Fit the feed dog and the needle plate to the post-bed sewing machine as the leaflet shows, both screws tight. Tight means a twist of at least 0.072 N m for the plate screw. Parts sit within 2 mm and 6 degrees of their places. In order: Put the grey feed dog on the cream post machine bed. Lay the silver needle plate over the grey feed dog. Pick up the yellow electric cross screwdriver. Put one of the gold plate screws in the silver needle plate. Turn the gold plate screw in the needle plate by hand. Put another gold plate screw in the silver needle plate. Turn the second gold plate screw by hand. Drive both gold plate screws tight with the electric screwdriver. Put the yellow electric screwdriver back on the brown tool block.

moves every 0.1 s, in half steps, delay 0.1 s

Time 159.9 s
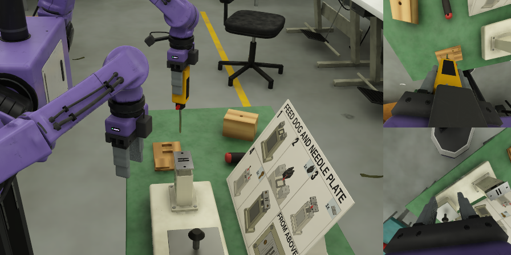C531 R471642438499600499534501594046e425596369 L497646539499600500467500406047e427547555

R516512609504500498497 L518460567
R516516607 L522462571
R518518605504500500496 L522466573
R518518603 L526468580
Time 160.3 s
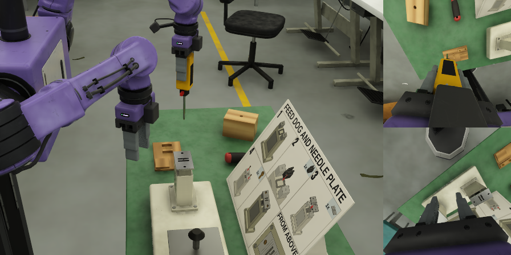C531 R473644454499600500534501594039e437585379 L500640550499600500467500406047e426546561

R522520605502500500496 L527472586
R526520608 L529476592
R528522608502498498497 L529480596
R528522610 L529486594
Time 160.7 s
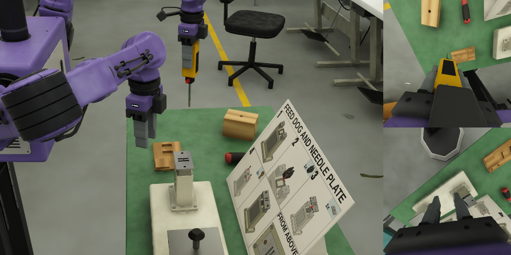C531 R477647470499600500534501594032e450580392 L504637564499600500467500406047e427547567

R528524608502500500496 L527490588
R526528606502500500500 L522494571
R528532602502500500496 L515496553
R529536600 L508498532
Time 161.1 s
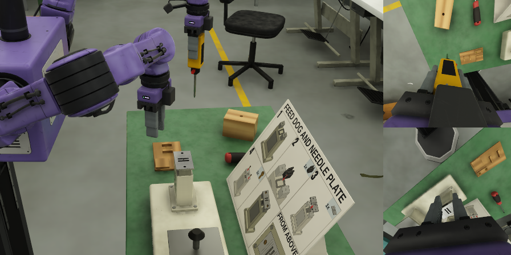C531 R481651486499600500534501594024e461579407 L508636576499600500467500405047e430549573

R529540596502500498497 L503496516
R529542590
R527544584
R526548576
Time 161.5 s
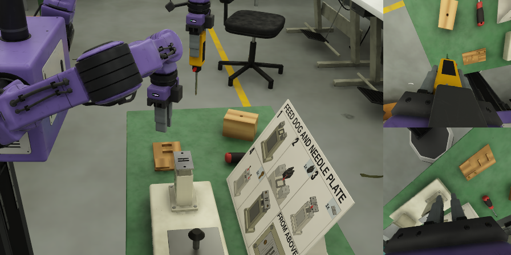C531 R486657500499600500534500594021e468582421 L509636578499600501467500405047e430549573

R524552567
R521560561
R519568555
R517578551
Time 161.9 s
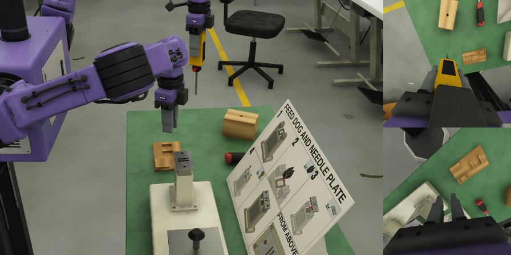C531 R489668511499600500534500594021e472587431 L509636578499600501467500405047e430549573

R517588549
R518596545
R516602541
R514598533
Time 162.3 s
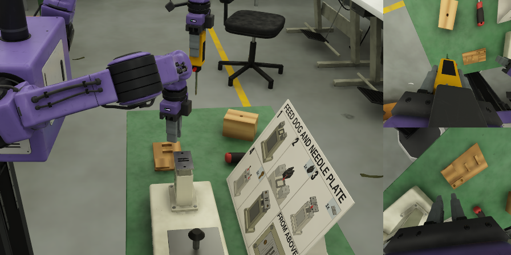C531 R492680517499600500534500594021e475596440 L509636578499600501467500405047e430549573

R513590527
R511572521
R507552514
R506532508
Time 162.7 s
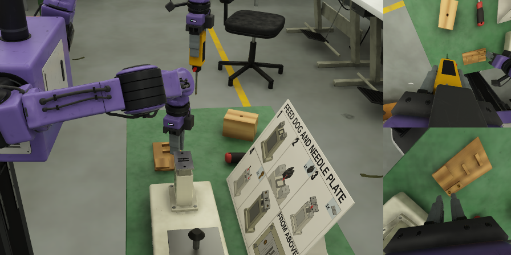C531 R494692521499600500534500594021e476604446 L509636578499600501467500405047e430549573

R502514504
hold
hold
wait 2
R500504500500500500503
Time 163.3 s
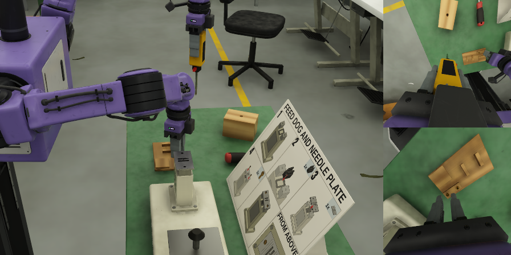C531 R494694522499600501534500594021e476605447 L509636578499600501467500405047e430549573

R502508500
R502516500500500500495
R502522498500498500493
R500526498
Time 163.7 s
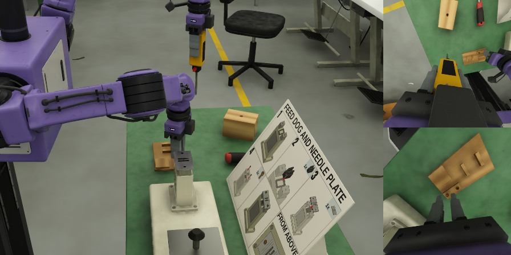C531 R494696522499600501534500594017e477606447 L509636578499600501467500405047e430549573

R500528498
R500528498502500500500
R502524500
R502520500
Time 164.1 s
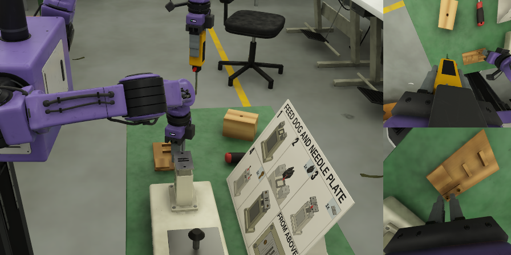C531 R494700522499600501533500594017e477609447 L509636578499600501467500405047e430549573

R502514500
hold
hold
hold
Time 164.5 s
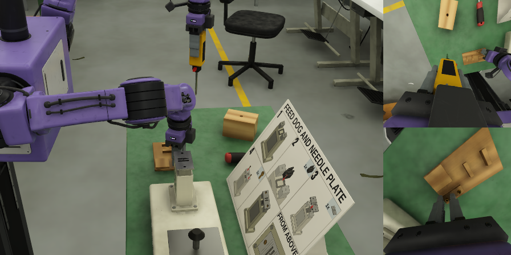C531 R495702522499600501533499594017e477610448 L509636578499600501467500405047e430549573

hold
R500500500500500500496
hold
hold
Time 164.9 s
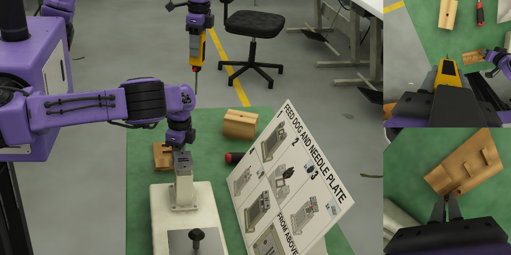C531 R495702522499600501533499594013e477610448 L509636578499600501467500405047e430549573

hold
hold
hold
R498498500500500500496
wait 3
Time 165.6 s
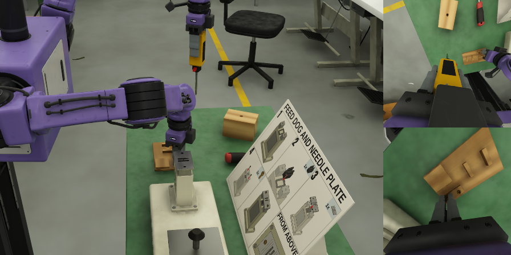C531 R495702522499600501533499594009e477610448 L509636578499600501467500405047e430549573

R500500500500500500497
hold
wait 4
R500498500
R498496500
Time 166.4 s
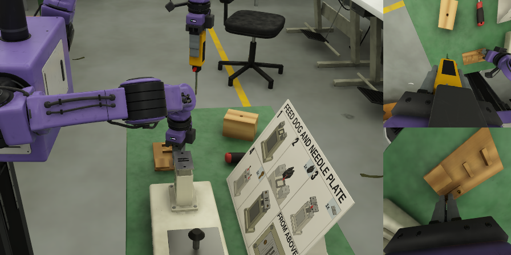C531 R495702522499600501533499594008e477610448 L509636578499600501467500405047e430549573

R498492500
R498486500
R500482500
R500476500
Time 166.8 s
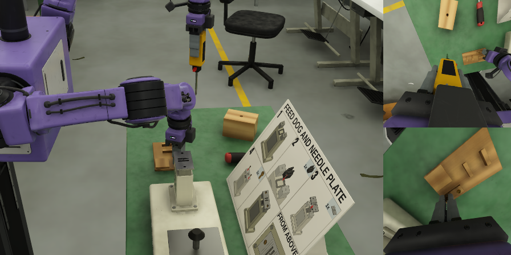C531 R495701522499600501533499594008e477609448 L509636578499600501467500405047e430549573

R500472500
R498470498
R498478498
hold
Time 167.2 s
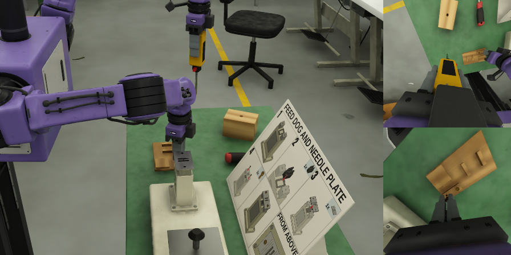C531 R495696522499600501533499594008e477607447 L509636578499600501467500405047e430549573

hold
R500498500
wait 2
R500486500
R500470498
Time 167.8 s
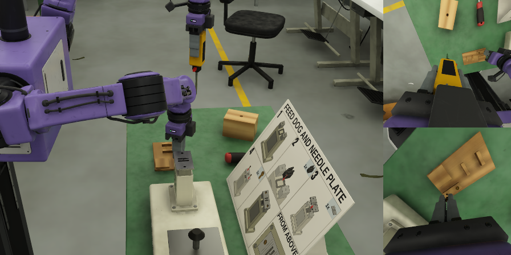C531 R495696522499600501533499594008e477606447 L509636578499600501467500405047e430549573

R502450496
R500434492
R501420486
R501412480
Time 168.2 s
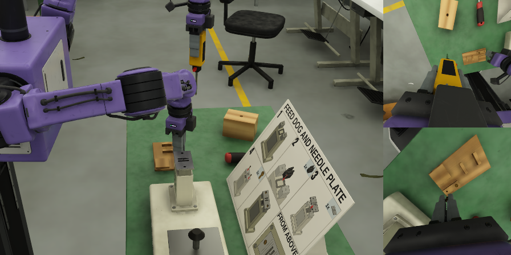C531 R495689521499600501533499594008e476601444 L509636578499600501467500405047e430549573

R499404474498500500500
R500402466
R498402460
R501406454
